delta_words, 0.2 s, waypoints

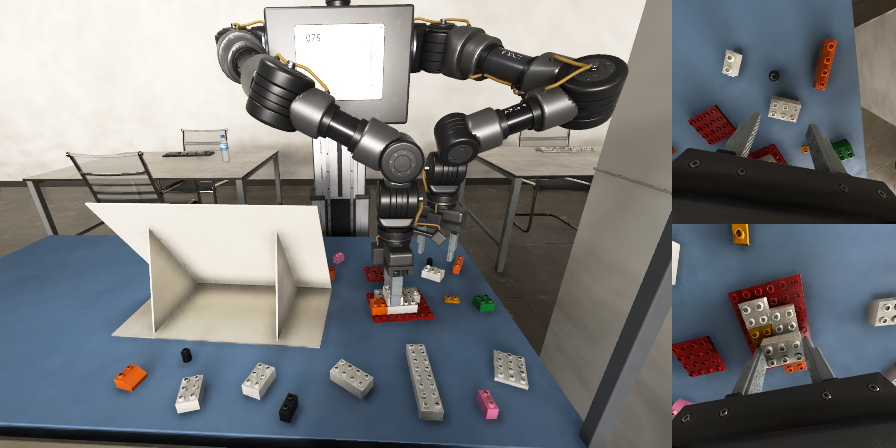R 110 390 558, 0 100 0, 7 0 -100, 46. L 236 363 684, -1 100 0, 81 1 -58, 62. Base. Camera 436, -1 38 92, 100 2 0

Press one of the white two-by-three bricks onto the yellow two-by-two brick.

R left 3 down 3 near 2 tipaway 0 close 10 L near 1 tipaway 0 B500500500
